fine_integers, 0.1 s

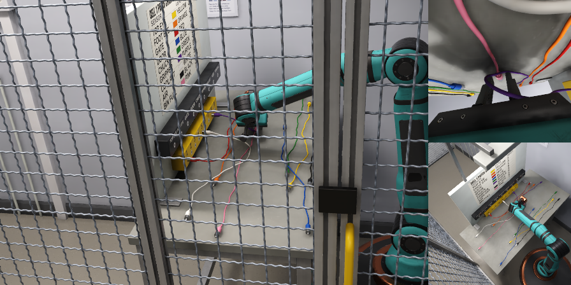R 695 -52 20, 28 -68 -68, 93 38 0, 27. Camera -253 1452 901, 54 -70 -47, -82 -57 -9
69519,-5209,2004,13418,19894,-5786,2661

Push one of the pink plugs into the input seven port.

69494,-5204,1744,13425,19898,-5782,2659
